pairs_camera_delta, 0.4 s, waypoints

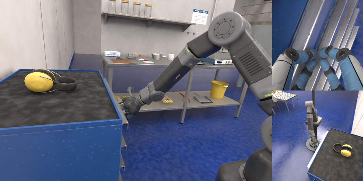R -105 125 846, -78 48 41, 57 81 14, 12, tips 0 -13 146, 15 0 146, 0 15 147, -14 2 146. Camera 449, 8 -94 -32

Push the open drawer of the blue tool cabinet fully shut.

position x=-7 y=+2 z=-4 rotation rx=-0.1 ry=-0.3 rz=+0.0 grip=+7 thumb thumb_x=+0 thumb_y=-8 thumb_z=+3 index index_x=+0 index_y=+0 index_z=+0 middle middle_x=+0 middle_y=+0 middle_z=+0 ring ring_x=-4 ring_y=-5 ring_z=+2
